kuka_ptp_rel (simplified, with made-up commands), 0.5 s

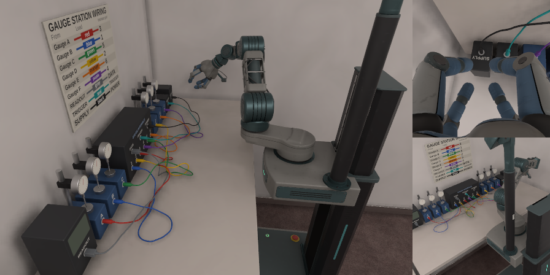R joints 17 64 41 75 -51 29 -84, 537 -521 1020, 72 -16 -68, 55 72 41, 43, tips 0 -31 157, 31 0 158, 0 31 158, -31 0 158. Torso joints 592. Base. Camera 287 956 1566, 11 -85 -52, -99 -13 0

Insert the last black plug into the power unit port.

PTP_REL {A1 2.10, A2 1.33, A3 -4.68, A4 1.62, A5 -3.36, A6 5.11, A7 4.78}
GRIP(43.5)
